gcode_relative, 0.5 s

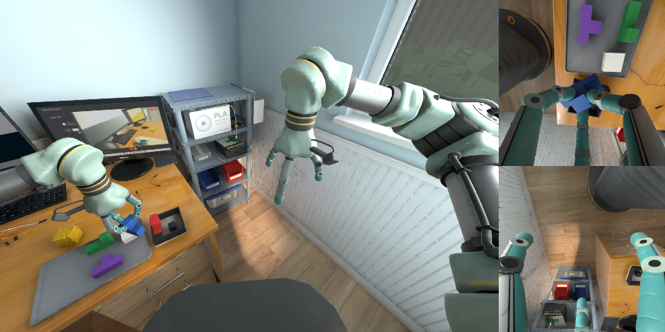R 433 -130 315, 0 0 -100, 0 100 0, 142, tips 0 -82 147, 71 41 147, -71 41 147. L 431 352 165, 2 0 -100, 35 94 0, 21, tips 0 16 145, 18 -9 145, -18 -9 145. Base. Camera 112 -4 612, 79 -5 -62, -7 -100 0

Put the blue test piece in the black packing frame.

T1 G91 G1 X0.1 Y-0.5 Z0.0
T2 G91 G1 X37.2 Y-70.0 Z-33.9 A0.0 B-0.1 C37.6 S6.6
